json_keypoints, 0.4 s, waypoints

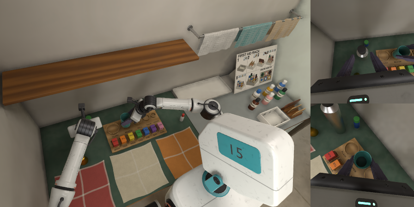R 607 124 838, 36 35 -87, 70 -71 0, 60. L 584 350 953, 57 0 -82, 0 -100 0, 61. Base. Camera 39 354 1792, 50 -37 -79, -47 -88 12
{"right": {"points": [564.7, 81.9, 942.4, 579.3, 152.3, 838.4, 635.4, 95.7, 838.4]}, "left": {"points": [515.2, 350.2, 1051.0, 584.2, 309.5, 952.9, 584.1, 390.9, 952.8]}, "base": [0.0, 0.0, 0.000]}

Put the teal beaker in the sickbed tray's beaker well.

{"right": {"points": [565.3, 81.2, 934.6, 582.6, 148.5, 830.7, 632.3, 99.4, 830.7]}, "left": {"points": [515.1, 350.2, 1051.1, 584.5, 309.4, 953.2, 584.3, 390.9, 953.0]}, "base": [-0.8, 0.0, 0.000]}
